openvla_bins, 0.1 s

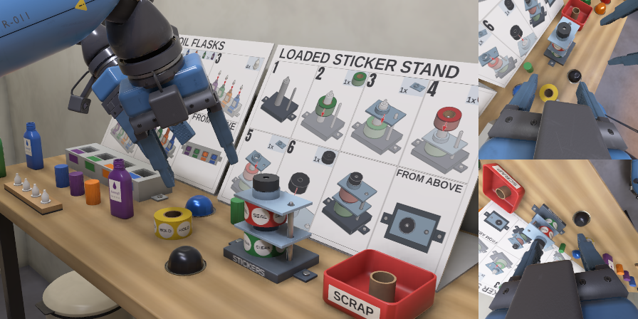R -49 3 656, 32 80 52, -94 35 4, 70. L -102 -28 789, 59 80 -8, -46 26 -85, 74. Camera 357, 0 -96 -29

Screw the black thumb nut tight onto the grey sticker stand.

done
